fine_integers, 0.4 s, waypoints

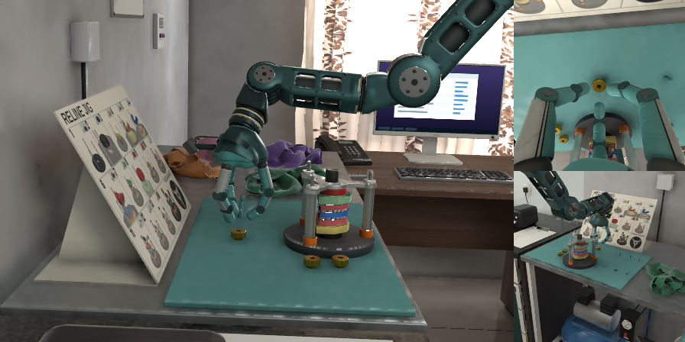R 580 10 59, 0 0 -100, -55 -83 0, 30, tips 0 -26 151, 19 11 150, -19 11 150. Base. Camera 530 1129 400, 2 -97 -23, -100 -3 3
58018,1036,5937,30041,-9087,-17,3012,0,-2569,15115,1927,1113,15035,-1917,1107,15033,0,0,0

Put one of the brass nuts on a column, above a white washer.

57809,1111,2420,30042,-9084,-22,3955,0,-2784,15226,2461,1401,15201,-2455,1398,15199,-12,0,-2
